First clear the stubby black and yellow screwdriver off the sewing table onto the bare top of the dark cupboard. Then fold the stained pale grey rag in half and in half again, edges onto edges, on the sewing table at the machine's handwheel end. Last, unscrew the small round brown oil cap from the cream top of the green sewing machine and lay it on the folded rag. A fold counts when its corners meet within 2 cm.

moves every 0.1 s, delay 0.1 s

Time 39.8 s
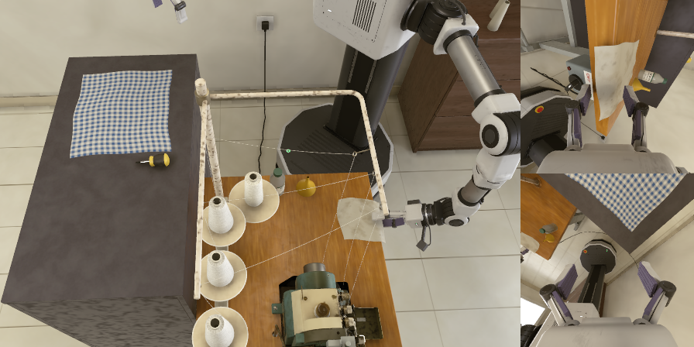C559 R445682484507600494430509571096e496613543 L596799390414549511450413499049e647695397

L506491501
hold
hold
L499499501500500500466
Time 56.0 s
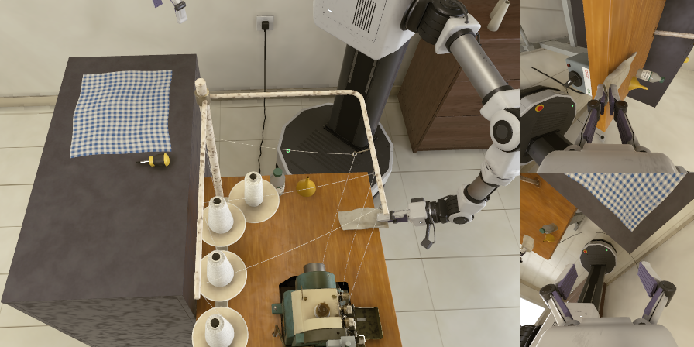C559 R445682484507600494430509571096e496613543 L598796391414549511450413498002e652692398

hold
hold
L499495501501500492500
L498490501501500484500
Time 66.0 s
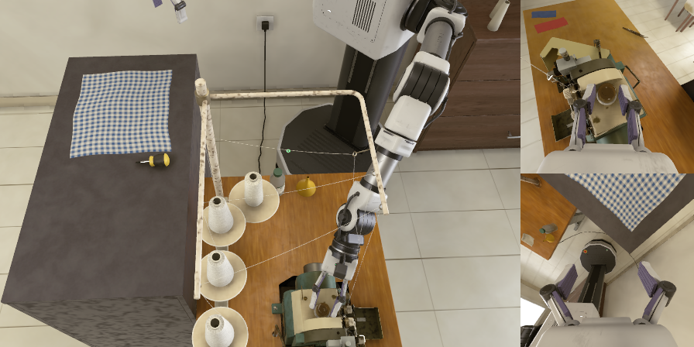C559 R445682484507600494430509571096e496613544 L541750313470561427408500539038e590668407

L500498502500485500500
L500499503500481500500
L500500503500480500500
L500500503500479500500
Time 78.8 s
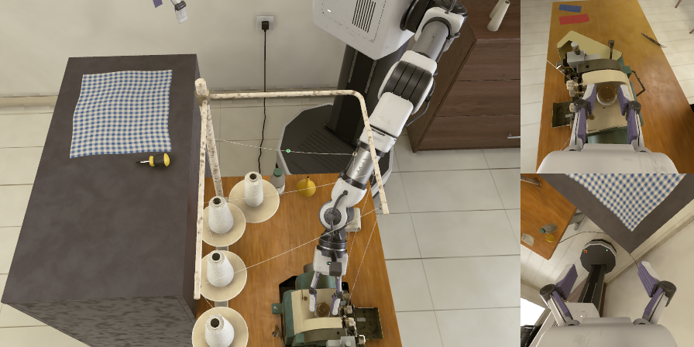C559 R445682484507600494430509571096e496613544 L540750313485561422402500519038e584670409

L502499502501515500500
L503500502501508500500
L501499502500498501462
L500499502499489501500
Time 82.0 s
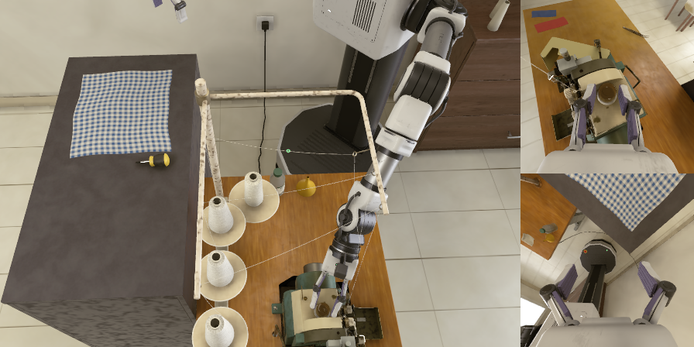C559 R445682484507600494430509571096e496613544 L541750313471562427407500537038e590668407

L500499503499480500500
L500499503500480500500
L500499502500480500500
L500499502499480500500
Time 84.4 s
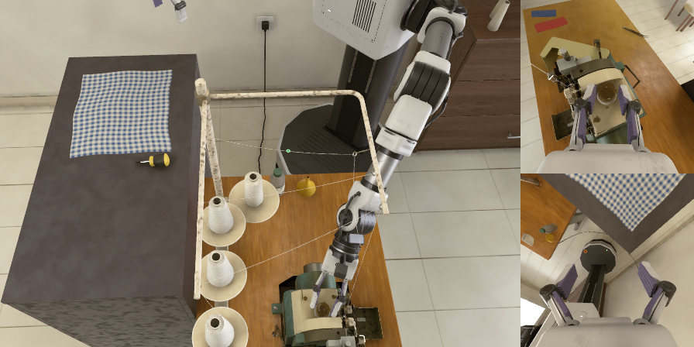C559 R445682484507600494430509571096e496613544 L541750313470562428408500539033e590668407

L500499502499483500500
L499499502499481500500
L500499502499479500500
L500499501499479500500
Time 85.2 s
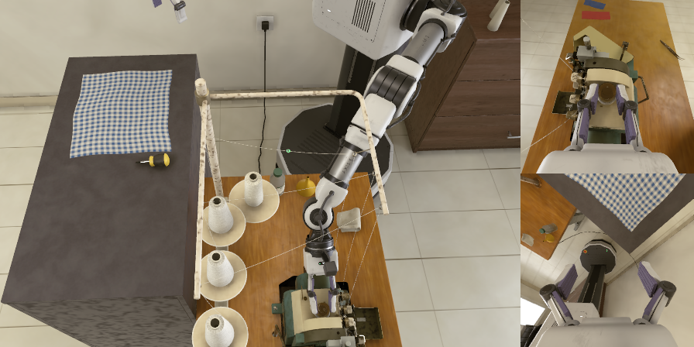C559 R445682485507600494430509571096e497612544 L540750313510562422401500488029e576678412

L501499501499483500500
L501499502499491500500
L502499502499498500500
hold
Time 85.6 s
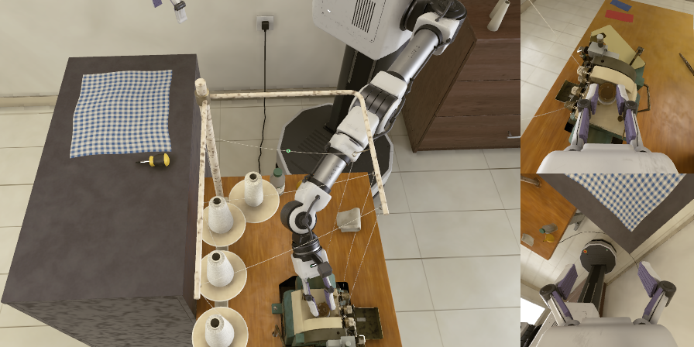C559 R445682484507600494430509571096e497612544 L539750313527562426406500466029e572694414

hold
L503499501499507500510
L503499501499514500508
L504499501500519500500
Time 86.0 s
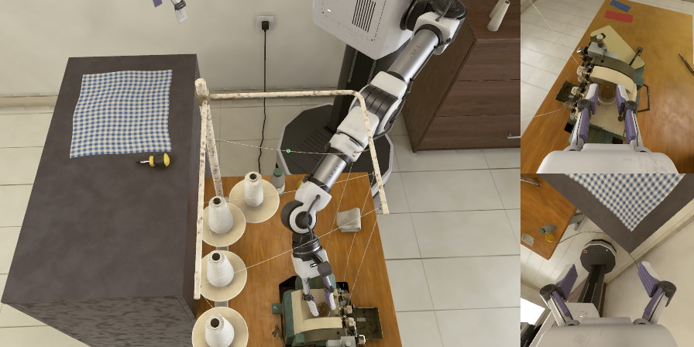C559 R445682485507600494430509571096e496613544 L540750313524562425405500469029e572691414

L503499502500520500500
L503498503500521500500
L503498503501521500500
L503498503501521500500
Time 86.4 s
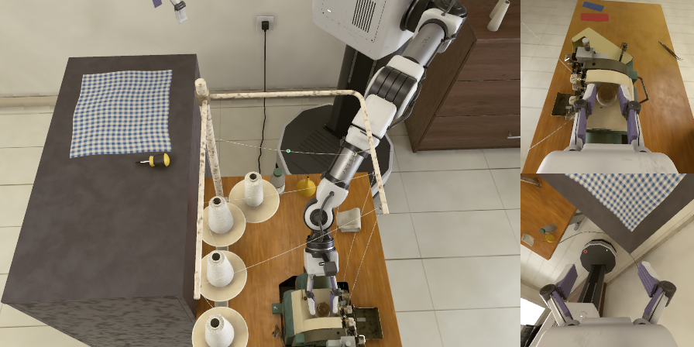C559 R445682484507600494430509571096e496613544 L540750313503561421400501497037e578675412

L503499502500521501500
L503499502500521501500
L503500502500520500500
L503499502500515500500
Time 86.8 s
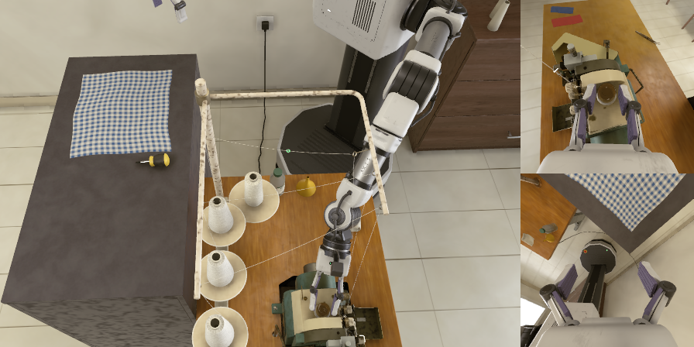C559 R445682485507600494430509571096e496613544 L541750313479561424404500526037e586669408

L502499502501507500462
L501498502500497501500
L500499502499488501500
L500499502499482500500
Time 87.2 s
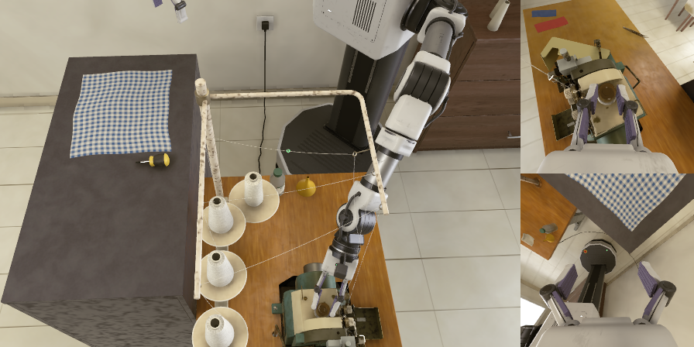C559 R445682484507600494430509571096e496613544 L541750313471562427407500537030e590668407

L499499502500480500500
L500499502500479501500
L500499502500479501500
L500499502500480500500
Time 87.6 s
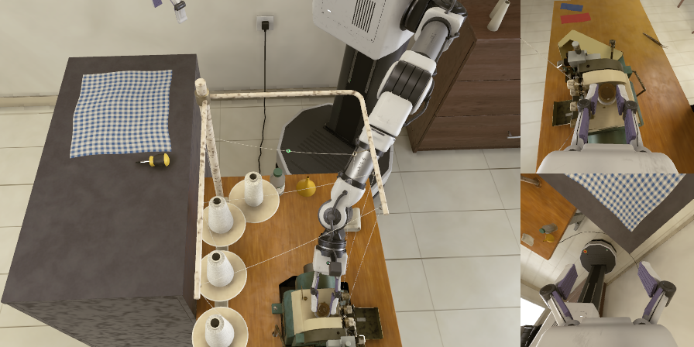C559 R445682484507600494430509571096e496613544 L540750313492562422401500510030e582671410

L500499501499480500500
L500499501499480500500
L501499501499480500500
L501499501499484500500
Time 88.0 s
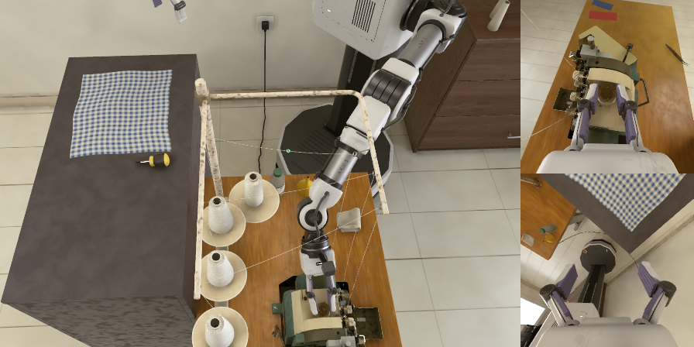C559 R445682485507600494430509571096e497612544 L540750313516562423402500480029e574682413

L501499502
L502499502499501500510
L503499502499509500508
L503498502499516500500
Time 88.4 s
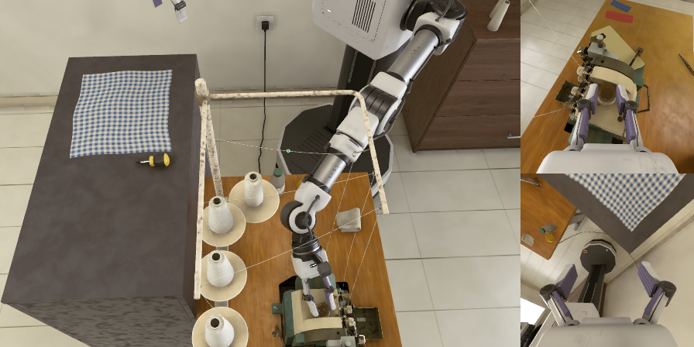C559 R445682485507600494430509571096e497612544 L540750313526562426406500467034e572693414

L503498502500519500500
L503498503501520500500
L503499502501521501500
L503499502500521501500
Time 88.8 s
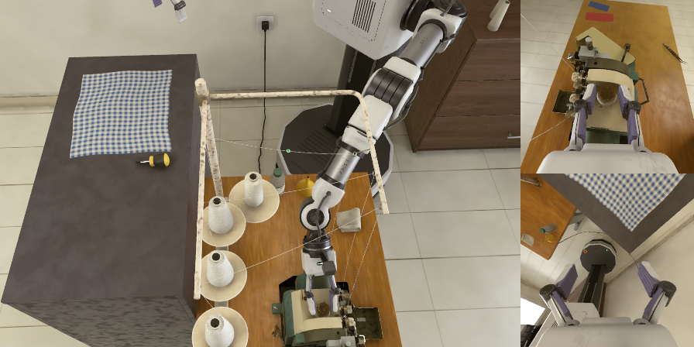C559 R445682485507600494431509571096e496613544 L540750313507561421400501491038e576677412

L503499502500521500500
L503499502500521500500
L503499502501521501500
L503499502501519501500
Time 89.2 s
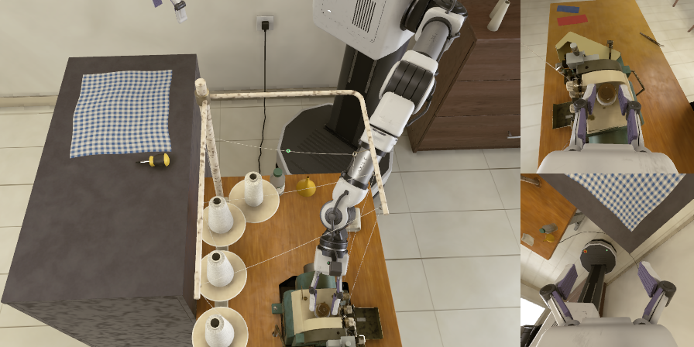C559 R445682484507600494430509571096e496613544 L540750313484561422402501521038e585670409

L503499502500513500500
L502499502500505500462
L500499502500494500500
L499499502499485500500
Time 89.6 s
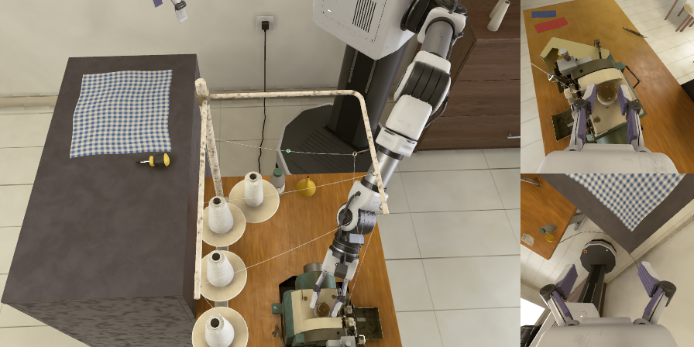C559 R445682484507600494430509571096e496613544 L541750313469562427408500539036e590668407

L500499502499481500500
L500499502500479500500
L500499502500479500500
L500500502500479500500
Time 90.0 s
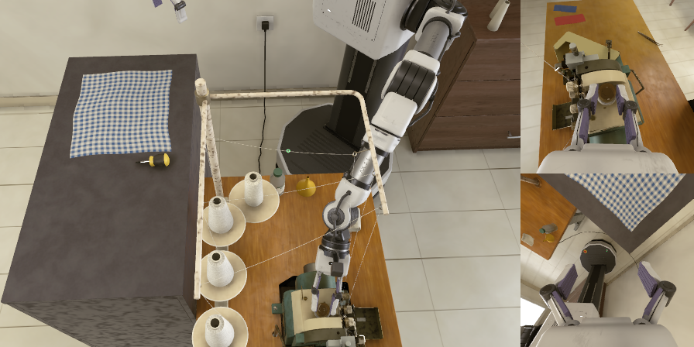C559 R445682485507600494430509571096e496613544 L540750313487561422401500516030e583670409

L500500502499479499500
L500499502499479499500
L500499501500480500500
L500499501500480500500
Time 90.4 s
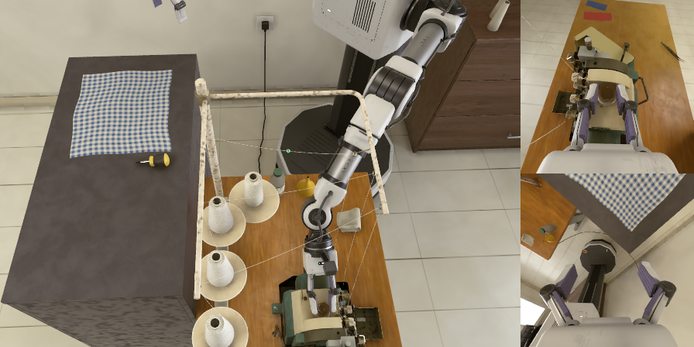C559 R445682485507600494430509571096e496613544 L540750313511561422401500486029e575679413

L501498502499486500500
L502497502499493500500
L502496502
hold
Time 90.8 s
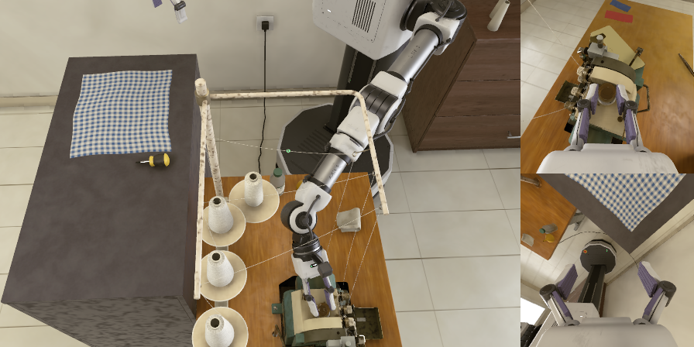C559 R445682484507600494430509571096e496613544 L539750313527562426406500466029e572695414

hold
hold
hold
hold
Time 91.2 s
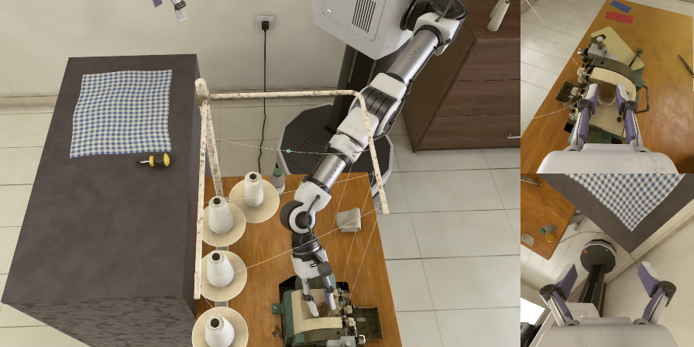C559 R445682485507600494430509571096e496613544 L539749313527562426406500466029e572696414

L503498504
L503497504
L503497504
hold
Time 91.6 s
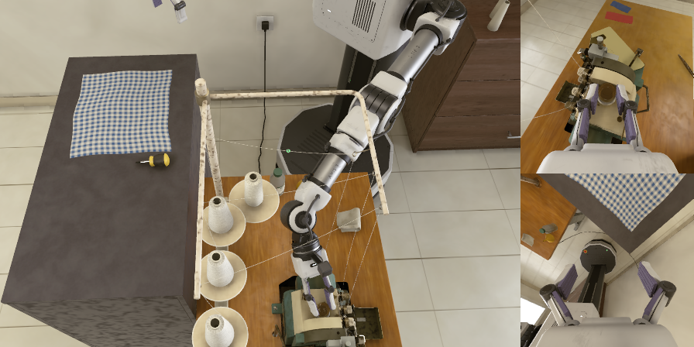C559 R445682485507600494430509571096e496613544 L539749313527562426406500466029e571694414

hold
L503498503
L502492504
L500485506500501500500
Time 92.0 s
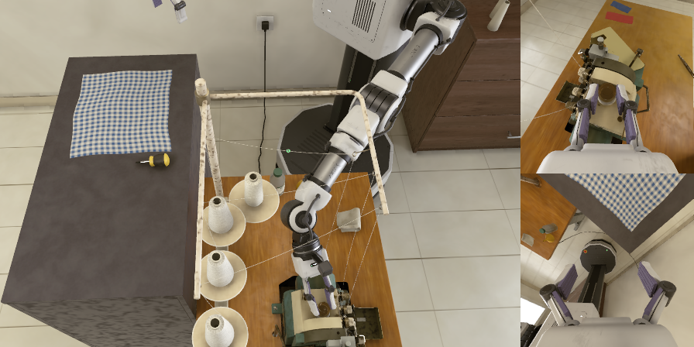C559 R445682485507600494430509571096e496613544 L540749313527562426406500466029e572693414

L493482517502504500500
L486483529504507500500
L485488540506509500500
L489495546508509500500
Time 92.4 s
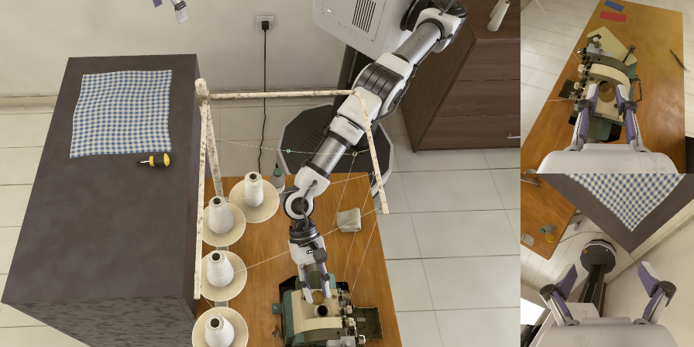C559 R445682484507600494430509571096e496612544 L535743321521564426404501473029e570678416

L496503551508506501500
L501509555509502502500
L508515555508496503500
L514519553507490502500
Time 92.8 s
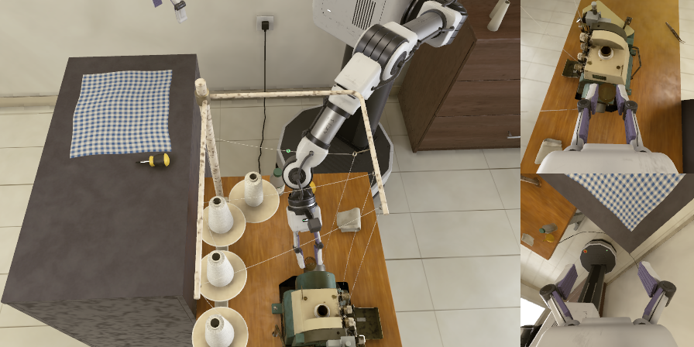C559 R445682485507600494430509571096e496613544 L534744342515571431402502481029e569659424

L519522548505485501500
L523523544503481500500
L525523538501479499500
L525522534500479497500
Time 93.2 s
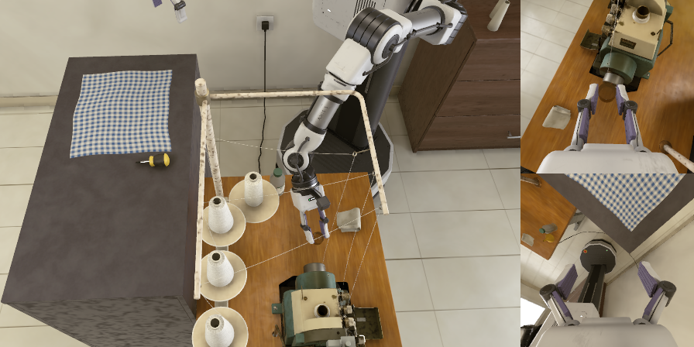C559 R445682485507600494430509571096e496613544 L541753361527575439408501460029e565654431

L525522530499480496500
L525522529498480496500
L525523528497480496500
L524523527497480496500
